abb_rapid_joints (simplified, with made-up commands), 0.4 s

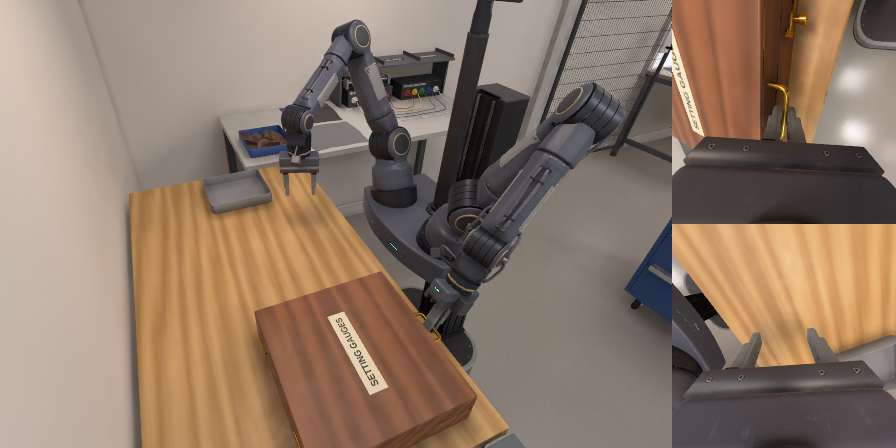R joints -9 20 11 109 -26 61 -36, 401 -140 147, 0 0 -100, 94 -35 0, 66. L joints -37 -14 -80 138 -33 14 -111, 289 388 64, 43 0 -90, -90 -1 -43, 8. Torso joints 484. Base. Camera 731 810 772, -34 -72 -60, -91 41 2
T_ROB_R: MoveAbsJ [-9.1,19.6,10.7,109.0,-25.8,61.2,-35.8], v10, fine, tool0;
T_ROB_R: g_MoveTo 66.1;
T_ROB_L: MoveAbsJ [-36.9,-13.8,-79.8,138.3,-33.1,14.2,-110.6], v10, fine, tool0;
T_ROB_L: g_MoveTo 7.9;
Set_torso [484.3];
Set_base [0.0,0.0,0.0];

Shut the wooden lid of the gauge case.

T_ROB_L: MoveAbsJ [-38.6,-13.4,-81.6,138.1,-32.8,14.3,-110.8], v20, fine, tool0;
T_ROB_L: g_MoveTo 7.0;
